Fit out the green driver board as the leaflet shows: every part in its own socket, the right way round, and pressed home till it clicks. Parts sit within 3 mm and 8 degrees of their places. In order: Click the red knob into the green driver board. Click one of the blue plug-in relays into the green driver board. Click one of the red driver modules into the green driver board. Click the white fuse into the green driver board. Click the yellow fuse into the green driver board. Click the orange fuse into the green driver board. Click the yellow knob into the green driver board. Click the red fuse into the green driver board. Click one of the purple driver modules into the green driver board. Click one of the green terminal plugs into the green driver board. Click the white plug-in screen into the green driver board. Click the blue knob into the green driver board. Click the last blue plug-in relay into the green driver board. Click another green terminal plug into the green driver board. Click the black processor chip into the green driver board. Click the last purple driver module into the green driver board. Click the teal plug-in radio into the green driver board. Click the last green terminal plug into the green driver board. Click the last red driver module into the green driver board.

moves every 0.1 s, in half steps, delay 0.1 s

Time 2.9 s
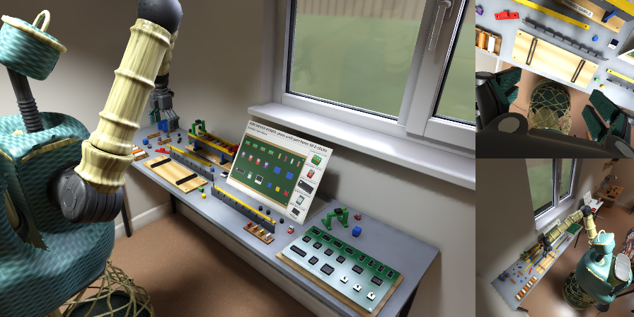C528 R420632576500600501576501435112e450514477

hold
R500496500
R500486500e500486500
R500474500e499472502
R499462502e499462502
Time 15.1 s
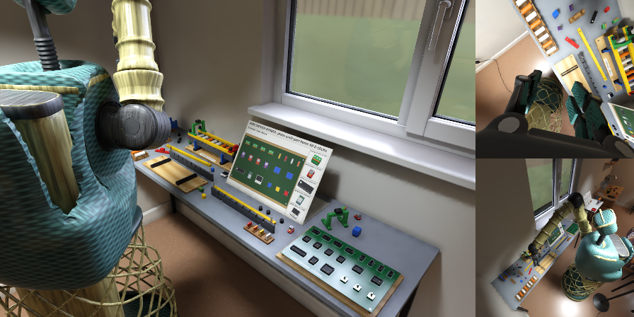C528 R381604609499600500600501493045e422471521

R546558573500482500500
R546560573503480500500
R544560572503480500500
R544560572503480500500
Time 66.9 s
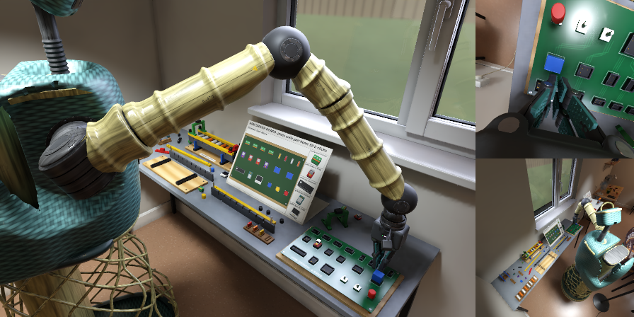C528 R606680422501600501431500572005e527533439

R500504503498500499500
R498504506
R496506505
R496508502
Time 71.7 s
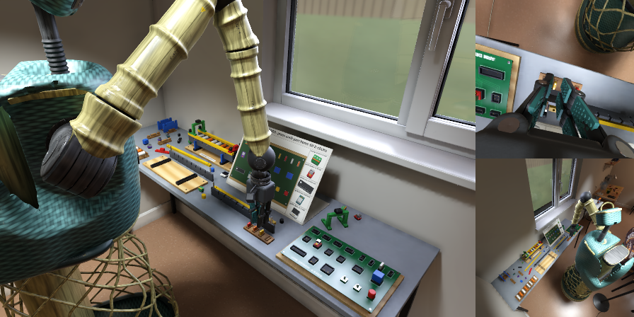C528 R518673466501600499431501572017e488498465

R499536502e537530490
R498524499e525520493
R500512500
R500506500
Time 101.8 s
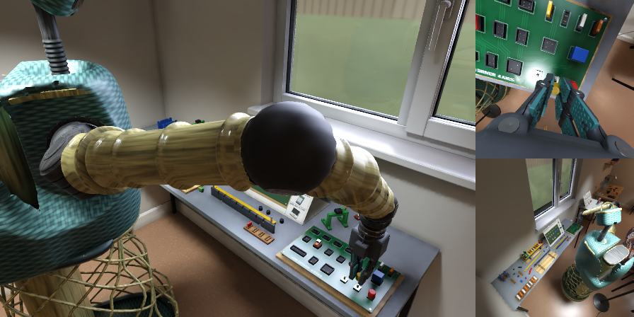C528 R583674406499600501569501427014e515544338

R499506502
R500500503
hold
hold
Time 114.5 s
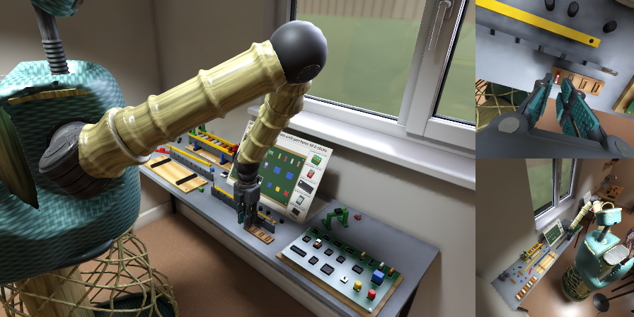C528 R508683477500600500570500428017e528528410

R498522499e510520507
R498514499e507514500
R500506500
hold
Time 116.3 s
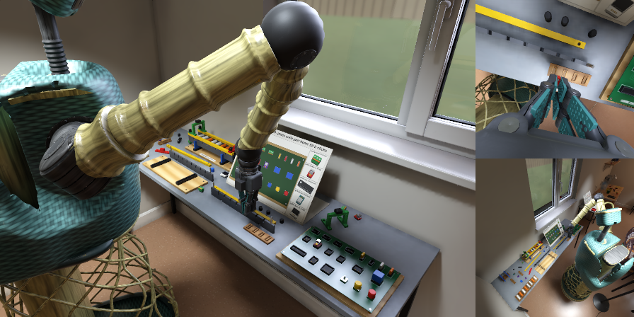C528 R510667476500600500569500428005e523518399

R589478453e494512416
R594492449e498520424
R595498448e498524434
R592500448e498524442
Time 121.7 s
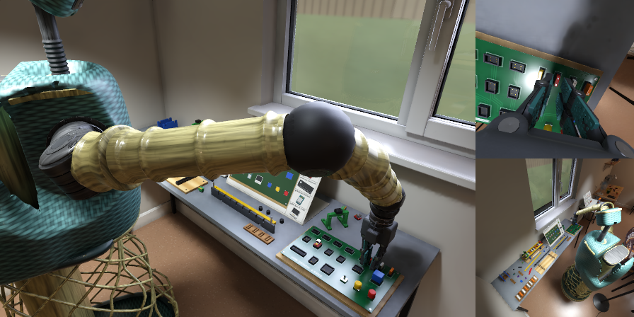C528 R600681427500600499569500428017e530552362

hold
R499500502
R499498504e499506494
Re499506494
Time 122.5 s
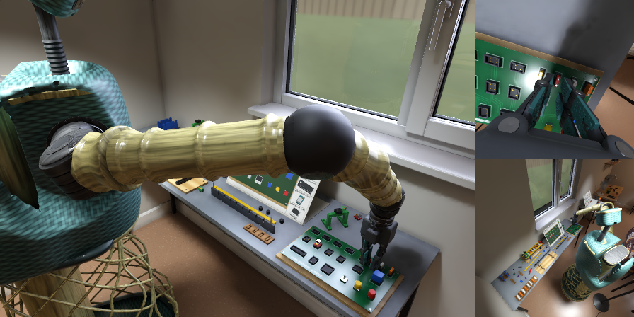C528 R600681427500600499569500428017e530552361

R497452500500500500507
R492424504501504498500
R482410511500510500500e476450482
R467410528500518500500e475446490
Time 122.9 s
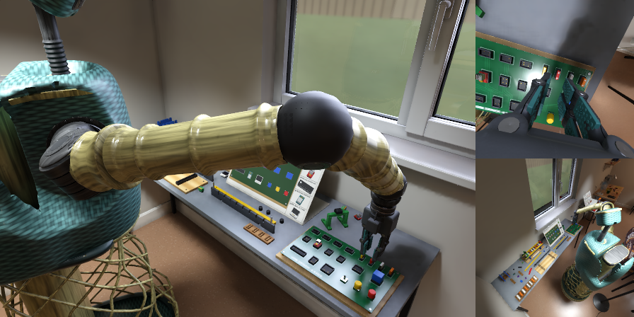C528 R599670427501600500568500426024e527547359

R452420539499526502500e477442501
R441436544499530502500e480444507
R436446547499534502500e481446513
R434452551499536502500
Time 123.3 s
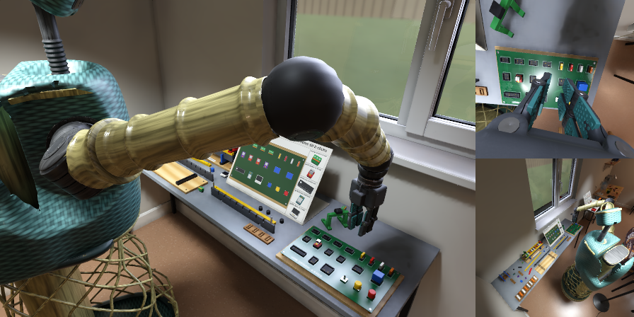C528 R588654436500600500552500414024e522534358

R436454550502536501500
R435452552502536501500
R435452549499534502500e480448525
R434452551499534502500e479450529
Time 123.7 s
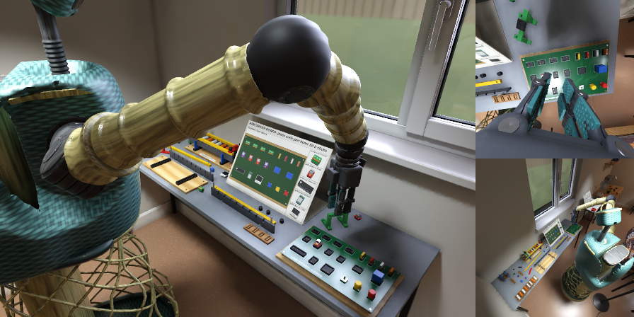C528 R574643446501600500527500404024e517522363

R436454550502536501500e476448530
R436454550502536501500e474446533
R435452552499534502500e473448537
R441458546499530502500
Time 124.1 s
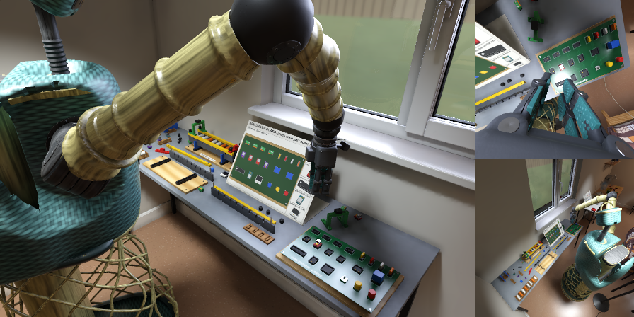C528 R560633457500600500500500400024e511510370

R450464538500526500500
R467474525502518501500
R480484517502512501500
R491494509
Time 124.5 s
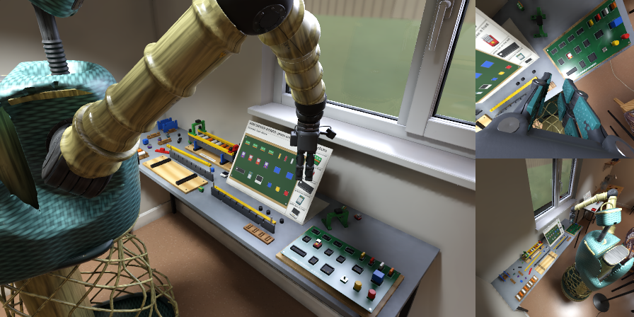C528 R551626464501600500483500401024e506501376

hold
hold
hold
hold
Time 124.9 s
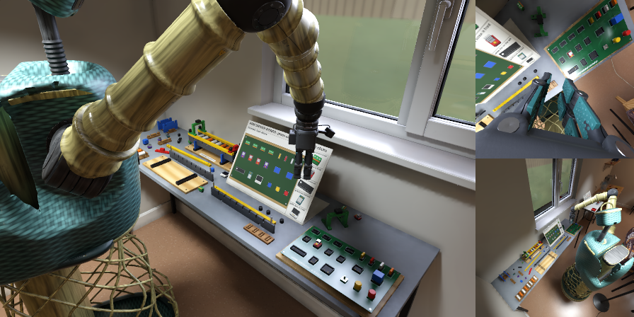C528 R550626465500600500482501402024e505500377

hold
R500500500
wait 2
R500500500
hold
R499500502 B500500501
B500500506
B500500514
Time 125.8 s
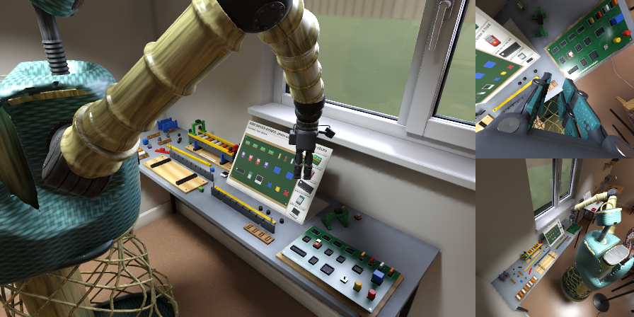C528 R550626465500600501482501402024e505500377

B500500523
R500500503 B500500530
B500500537
R499500504 B500500544
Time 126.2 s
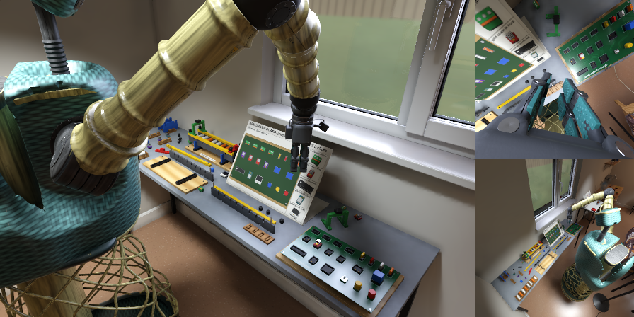C528 R549626479500600501489501401024e510500385

B500500550
B500500556
B500500562
B500500567
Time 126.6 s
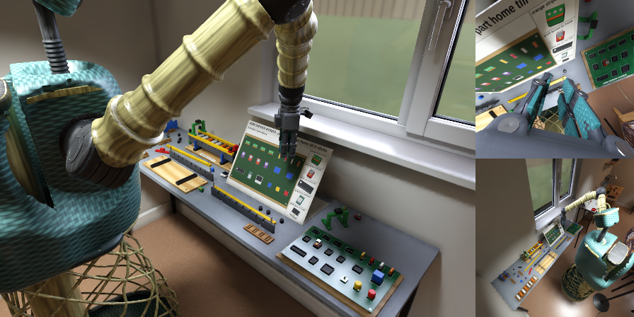C528 R542626506500600501505501400024e518500407

B500500571
R499498502 B500500576
B500500578
B500500580
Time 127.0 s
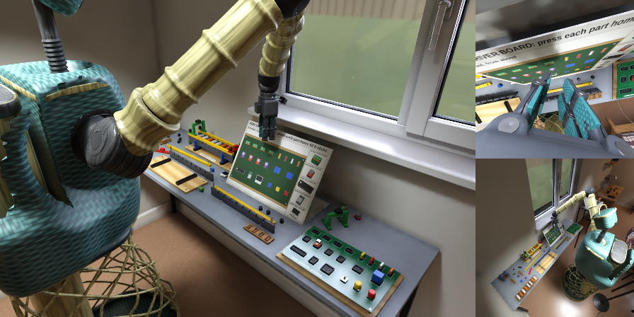C528 R526626542500600500527500404024e524500438

R497500500 B500500581
B500500582
B500500583
B500500583
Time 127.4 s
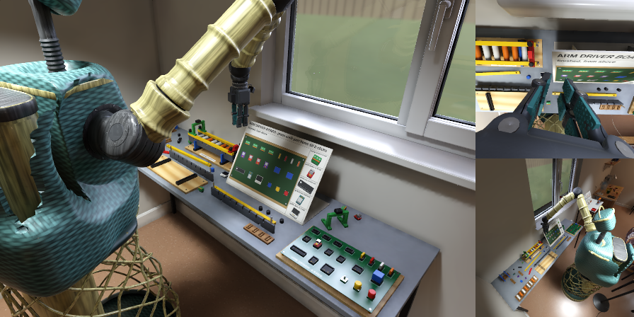C528 R499626576500600500550500413024e523500476

B500500582
B500500580
B500500577
B500500574
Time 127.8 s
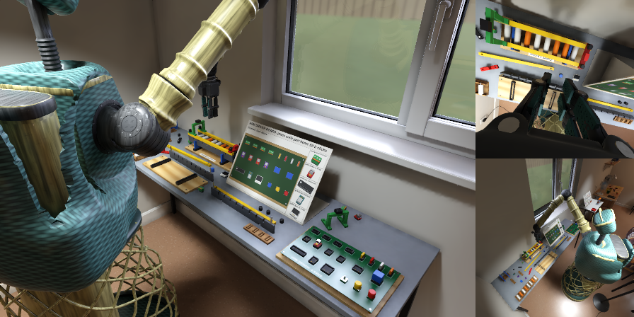C528 R464626603500600500570500428024e512500511

B500500570
B500500564
R501498498 B500500560
B500500554
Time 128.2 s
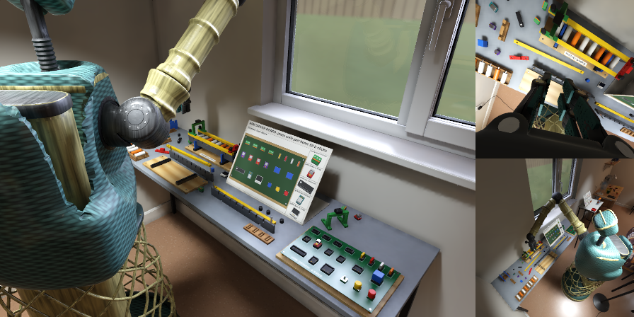C528 R431626618500600500583500444024e496500539

B500500547
B500500541
R501500498 B500500535
R501500498 B500500527
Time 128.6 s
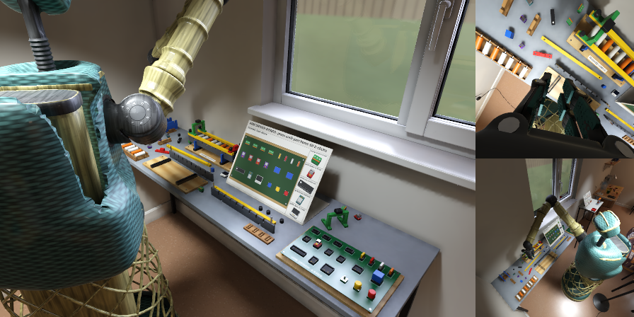C528 R407626624500600500590500456024e482500556

B500500519
R501498498 B500500512
R503498500
hold
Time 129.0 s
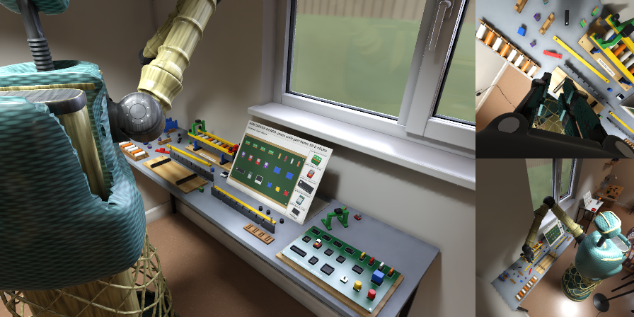C528 R399626625500600500592500461024e475500562

hold
hold
hold
Re484486495
Re457466488
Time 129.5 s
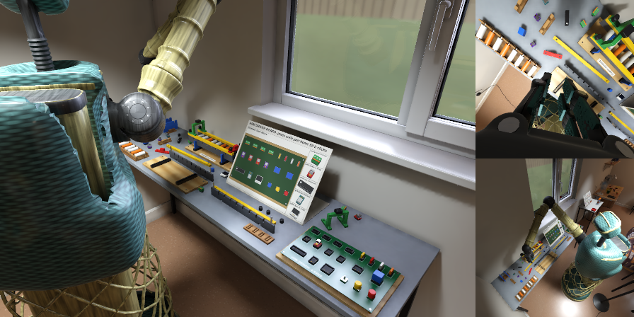C528 R399626625500600500592501461024e475500562

Re439454482
R497498498e433454481
Re431458482
Re433462483
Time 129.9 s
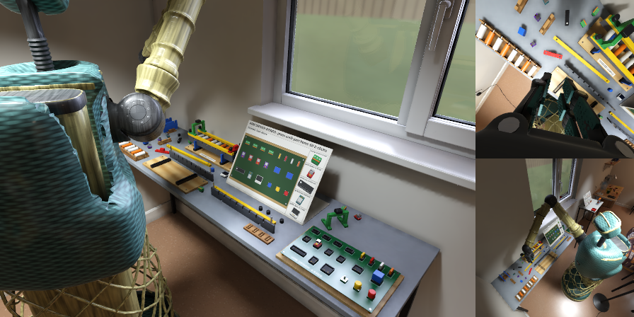C528 R399626625500600500592501461024e464491559

Re433468483
Re433470483
Re432474485
Re433478486
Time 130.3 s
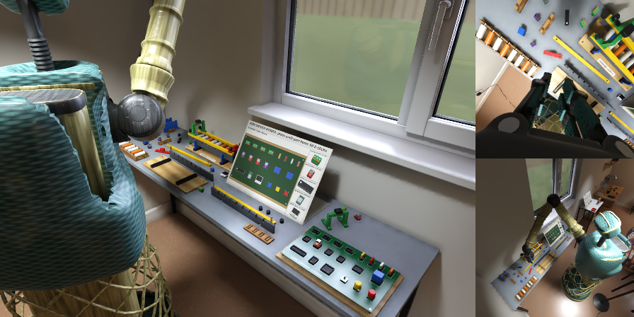C528 R399626625499600500592501461024e449484555

Re435482487
R500500500e435484487
R498500499e435486487
Re448492490
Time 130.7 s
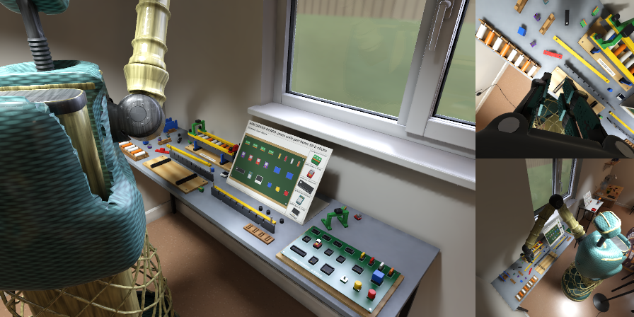C528 R399626625499600501592501461024e435479552

hold
hold
hold
R490514510500508500500
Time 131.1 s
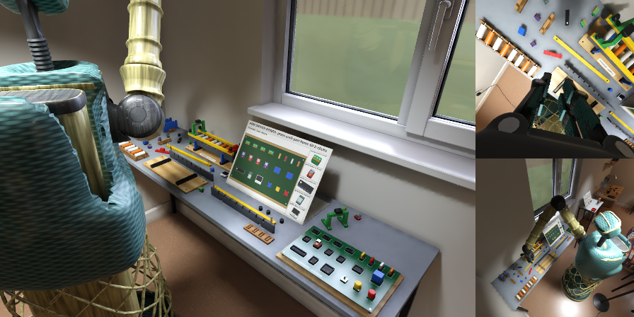C528 R399626625500600501592501461024e429478551

R479530522500516500500
R467548535498526499500
R463558545500532500500
R460564545500536500500
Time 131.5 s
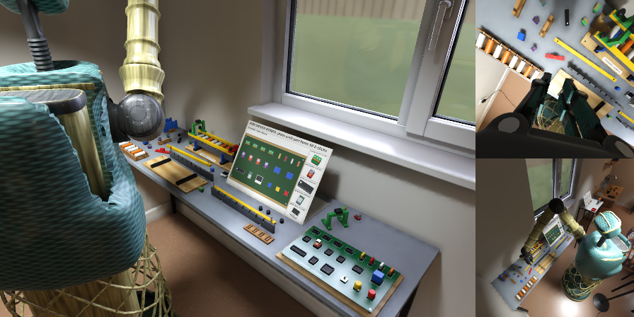C528 R395632630500600500587500451024e422483557

R459564547500536500500
R456566547502536501500
R454566546503536500500
R457566545501536498500
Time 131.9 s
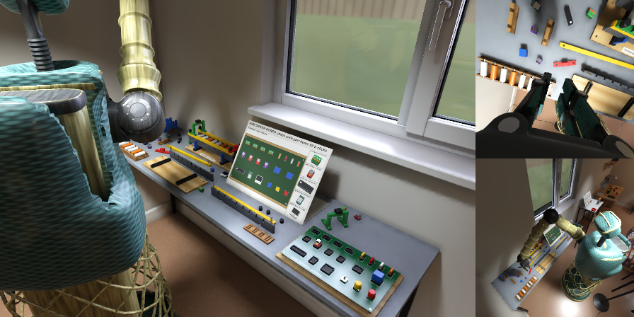C528 R386646640500600500570500429024e408495568

R458570544502534501500
R466582537502528501500
R477592528502520501500
R487588515502512501500
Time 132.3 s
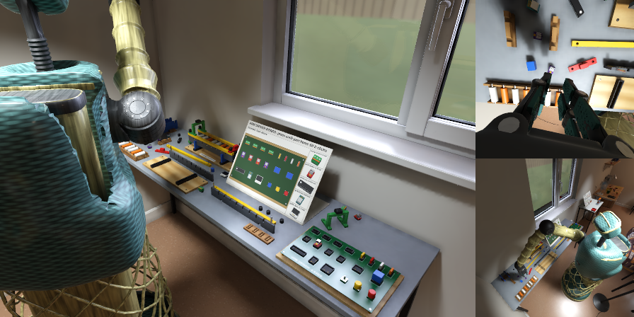C528 R377662649500600499551500414024e395510578

R494578505
R500554500
R501534498
R500514500e502510507
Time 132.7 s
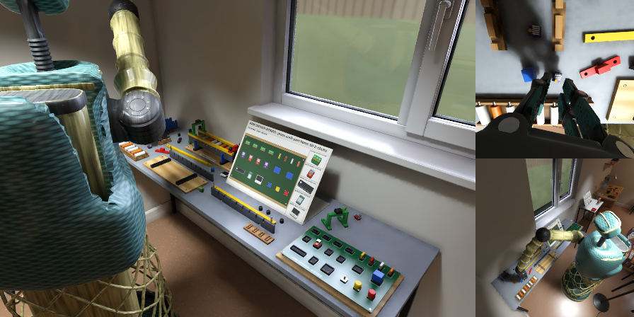C528 R375679652500600499546500411024e391522585

Re503502502
hold
hold
R498506496501502498500
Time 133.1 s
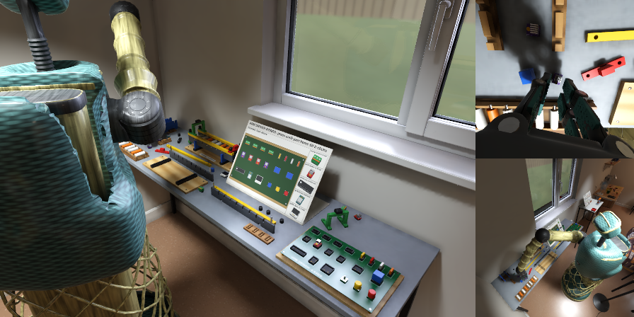C528 R375681652499600500546500411024e392524586

R500512493
R499520494500502500500
R501526498
R498524499
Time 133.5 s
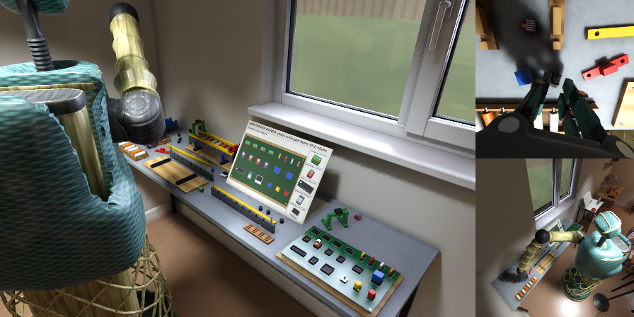C528 R375684651500600500545500411024e390525586

R497516500
R498508499
R500506500
hold
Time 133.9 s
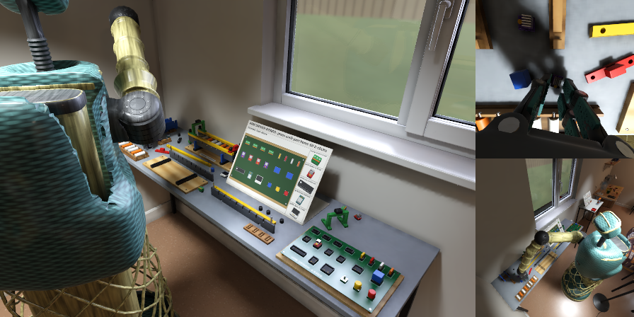C528 R375687651500600500545500411024e390528588

hold
R498498499500500500476
hold
hold
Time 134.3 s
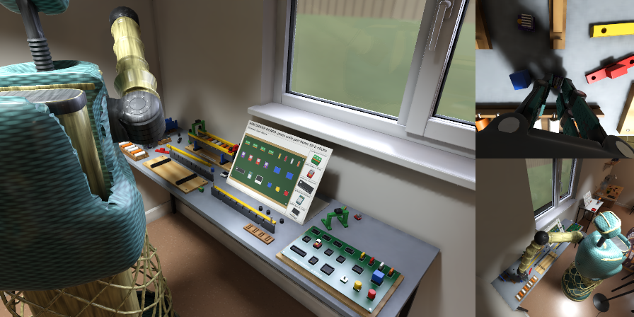C528 R375688651500600500545500411012e390528588

hold
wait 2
R501478498
R501452498
R500422500e510446473
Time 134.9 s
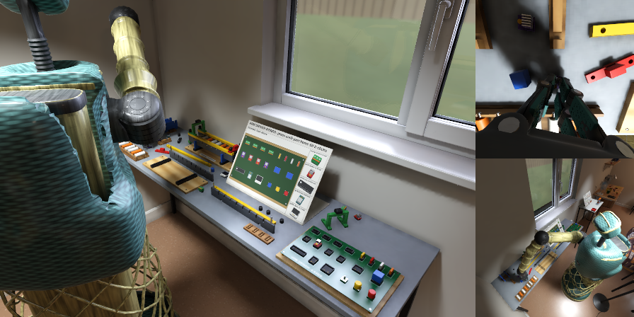C528 R375686651500600500545500411012e390527587

R502406497e514434463
R515404489500496500500e524428460
R532412476500490500500e535426459
R553432462498484499500e550434465
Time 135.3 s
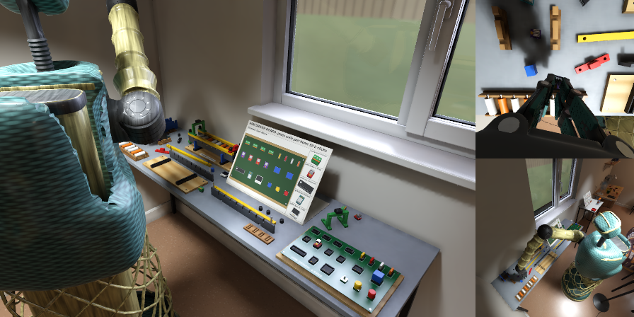C528 R376668650500600501546501411012e393513580

R569456449498480499500
R580476444498478499500
R582486441498478499500
R581488440498478499500
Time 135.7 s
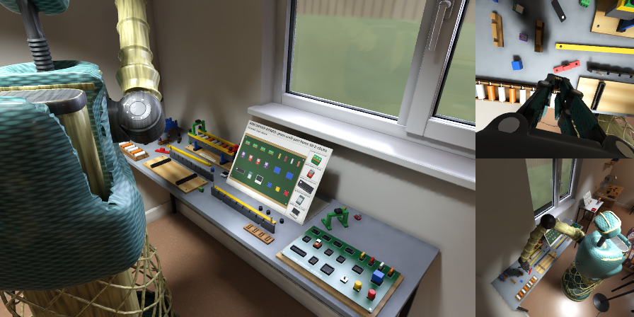C528 R393656638500600501560501420012e409498572

R581486440500478500500
R582488441498476499500
R582488441498476499500
R582488441498478499500
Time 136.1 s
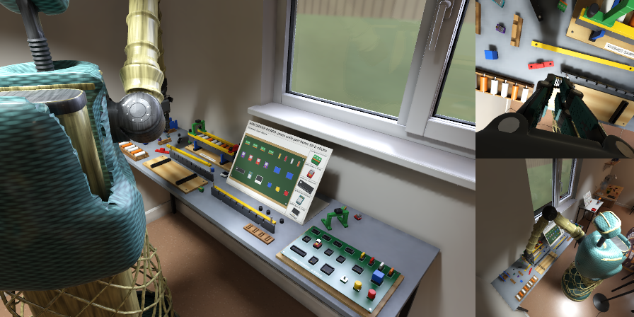C528 R409654626500600501572501430012e421492568

R584488440498478499500
R581486440498476499500
R581486440500476500500
R580488442500478500500
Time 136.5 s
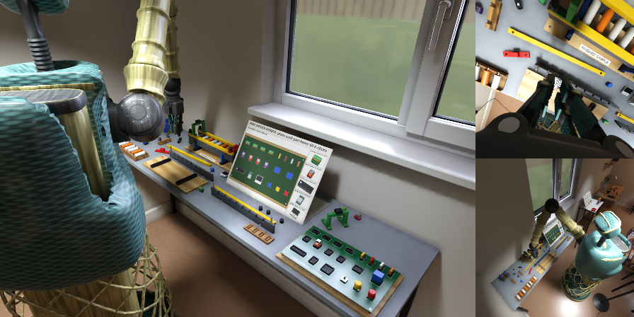C528 R429651612500600501584501446012e441485558

R580488442498478499500e567482459
R572488446500480497500e560484462
R560490455500482497500e550486465
R542494469500488497500e530492475
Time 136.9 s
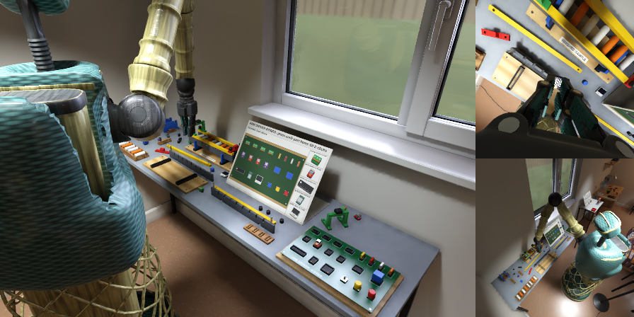C528 R444649601499600501591501459012e453482551

R527496480498494499500e516496485
R513496492e505496494
Re500498500
hold
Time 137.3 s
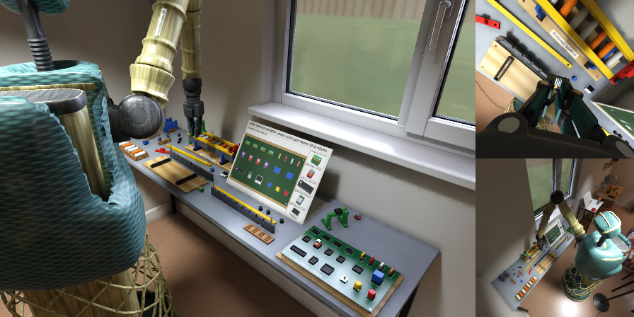C528 R451648596500600500593500464012e458480547

hold
hold
R497500500
R496500502500498500500
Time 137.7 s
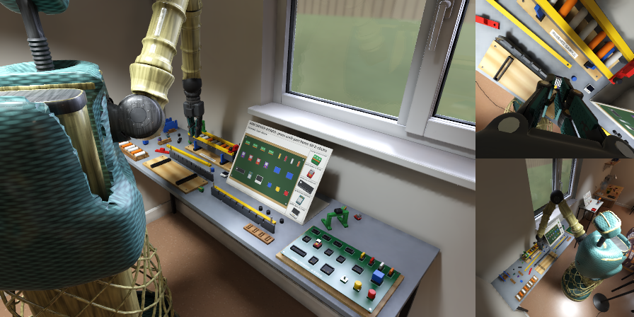C528 R451648596500600500593500464012e458480548

hold
hold
hold
B500500498
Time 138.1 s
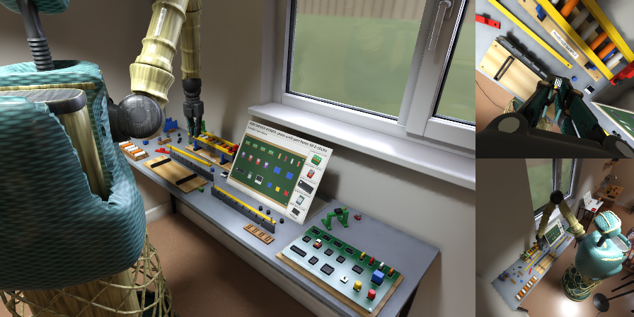C528 R450648596500600500594500465012e458480548

B500500492
B500500482
B500500471
R502500497 B500500461
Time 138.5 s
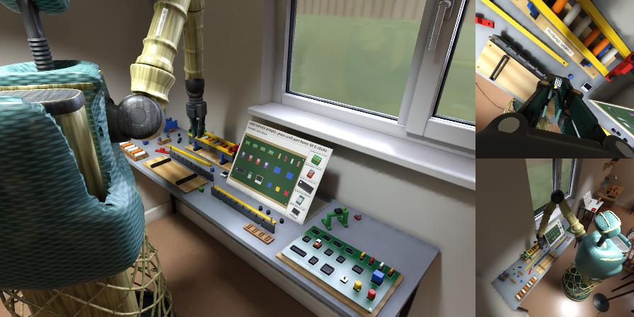C528 R455648593500600500592500461012e460480546

B500500452
R501498498500502500500 B500500445
R501498498 B500500438
B500500432
